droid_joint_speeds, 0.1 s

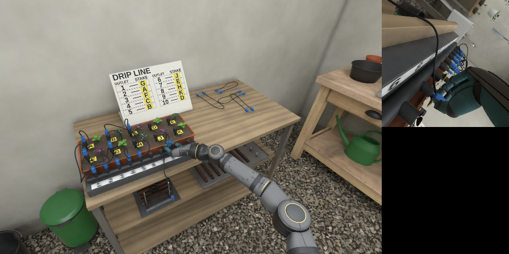R joints 34 85 89 55 -15 26 -156, 764 95 935, 98 14 -14, -14 99 0, 8, tips 12 29 104, 18 49 105, 3 50 105. Torso joints 417. Base. Camera 147 273 1544, 71 -32 -63, -40 -91 0

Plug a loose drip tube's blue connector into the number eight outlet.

[0.00, 0.00, 0.00, 0.00, 0.00, 0.00, 0.00, 1.00, 0.002, 0.010, -0.010, 0.000, -0.011, 0.000, 0.001, -0.012, -0.002, 0.000, 0.000, 0.000, 0.00]
